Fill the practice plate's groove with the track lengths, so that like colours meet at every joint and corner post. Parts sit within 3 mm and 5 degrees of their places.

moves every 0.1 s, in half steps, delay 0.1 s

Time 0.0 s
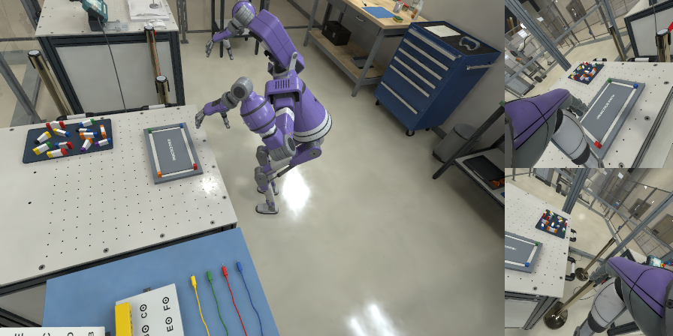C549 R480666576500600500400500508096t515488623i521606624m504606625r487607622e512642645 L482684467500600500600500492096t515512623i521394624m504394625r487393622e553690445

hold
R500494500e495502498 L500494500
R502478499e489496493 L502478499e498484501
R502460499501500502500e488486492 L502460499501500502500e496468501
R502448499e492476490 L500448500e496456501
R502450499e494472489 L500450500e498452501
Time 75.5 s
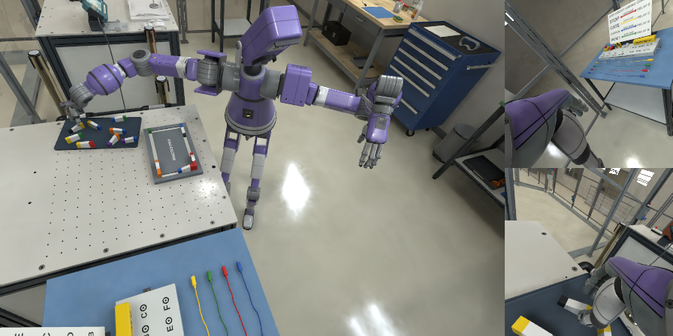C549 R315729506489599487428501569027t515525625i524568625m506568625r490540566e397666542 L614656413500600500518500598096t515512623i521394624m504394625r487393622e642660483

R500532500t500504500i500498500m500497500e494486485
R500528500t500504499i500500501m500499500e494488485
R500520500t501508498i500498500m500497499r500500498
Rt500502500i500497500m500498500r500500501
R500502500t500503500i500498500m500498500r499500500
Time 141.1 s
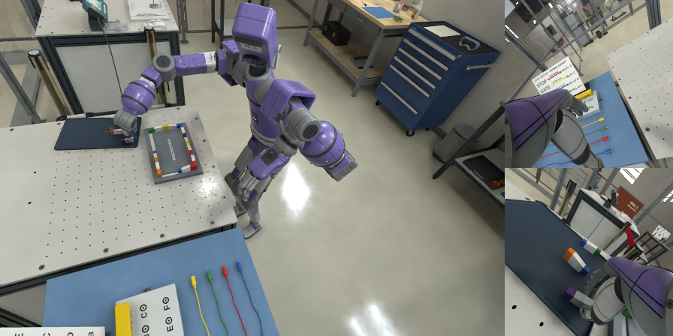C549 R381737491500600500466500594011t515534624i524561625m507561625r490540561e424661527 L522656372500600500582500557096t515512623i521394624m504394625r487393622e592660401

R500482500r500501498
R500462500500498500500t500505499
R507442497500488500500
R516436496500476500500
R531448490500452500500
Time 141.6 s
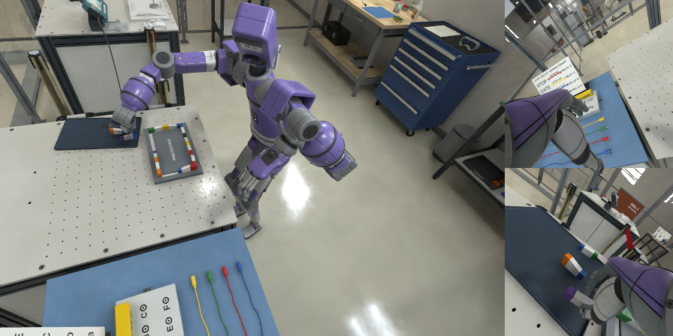C549 R381730491500600500463500593011t515535624i523560625m506560625r490542558e423657529 L522656371500600500582500557096t515512623i521394624m504394625r487393622e592660401

R543468488500432500500e495452555
R552482485500420500500e497458555
R552490485500420500500e499468554
R552496485500420500500e500480549
R550500485499420498500e501482553
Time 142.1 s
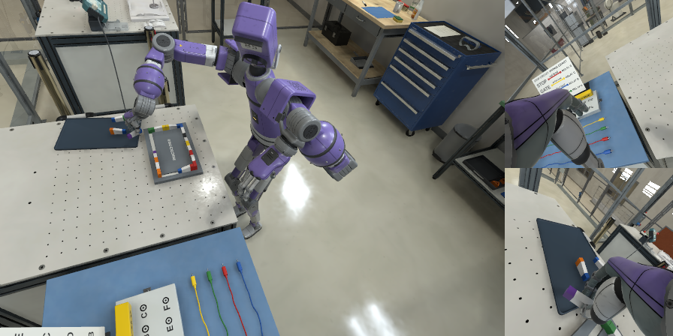C549 R392722488499600500418499557011t515535624i523560625m506560625r490542558e422645542 L522656372500600500582500557096t515512623i521394624m504394625r487393622e592660401

R550504485499420498500
R551508487500420500500
R546514487500426500500
R543520488499434498500
R531526490499452498500
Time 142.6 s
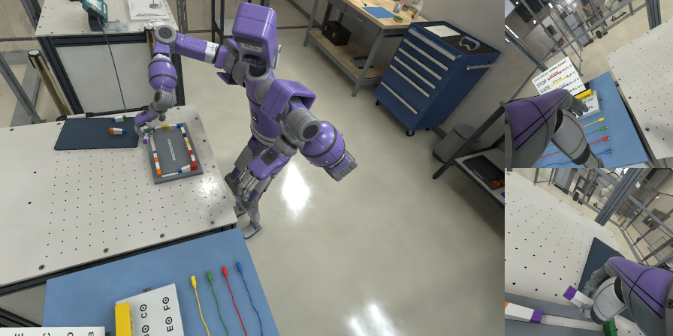C549 R405723484499600500401499490011t515535624i523560625m506560625r490542558e422643555 L522656372500600500582500557096t515512623i521394624m504394625r487393622e592660401

R519528495500468500500e498532522
R510520498500484500500
hold
hold
hold
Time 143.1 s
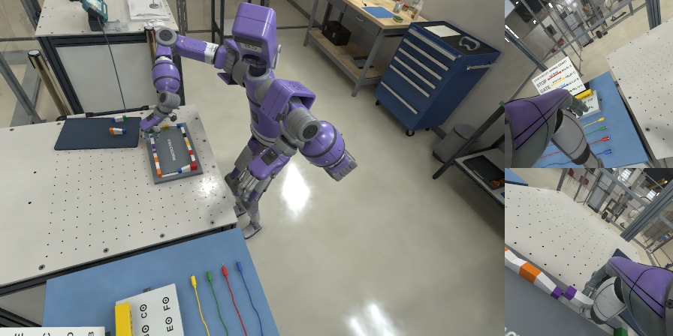C549 R410728483499600500407499464011t515535624i523560625m506560625r490542558e422648560 L522656372500600500582500557096t515512623i521394624m504394625r487393622e592660401

R496506500499498498500
R494514500499496498500
R496522501
R500526500
R501524497
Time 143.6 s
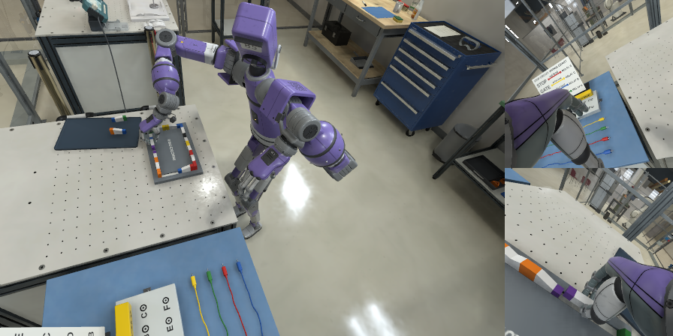C549 R409731483500600500407500462011t515535624i523560625m506560625r490542558e422649560 L522656372500600500582500557096t515512623i521394624m504394625r487393622e592660401

R500518496
R500512496t499505499r500501499
R501508497
hold
R500502500
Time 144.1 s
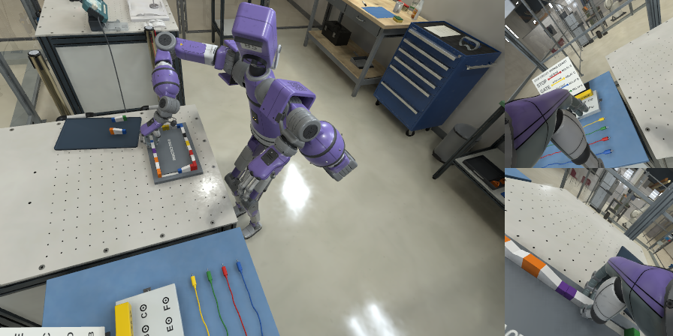C549 R409735482500600500407500462011t514535624i523560625m506560625r490542557e422652558 L522656372500600500582500557096t515512623i521394624m504394625r487393622e592660401

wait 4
R501502502
hold
hold
Rt500503499i500498499m500498499
Rt500499500i500499500m500499500
Ri500501500m500501500
Rt500498500i500502500m500502500
Rt500498500i500503500m500503500
hold
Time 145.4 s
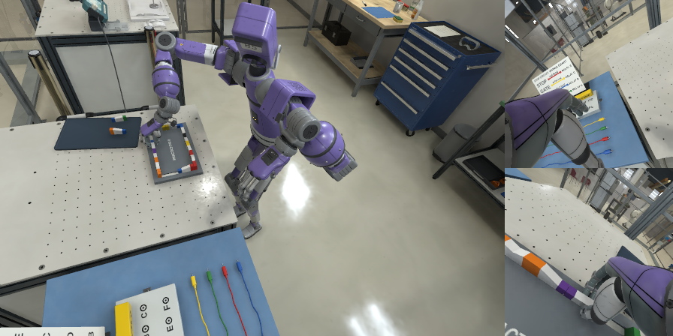C549 R409735482500600500407500462014t514533624i523562625m506562625r490542557e422652558 L522656372500600500582500557096t515512623i521394624m504394625r487393622e592660401

Ri500501500m500501500
Ri500499500
Rt500499500
hold
Rt500498500
Rt500499500
hold
R500490500t500496500i500504500m500504500r500499502
R500472500t501495500i500505500r500499505
R492452507500506500500r500498506
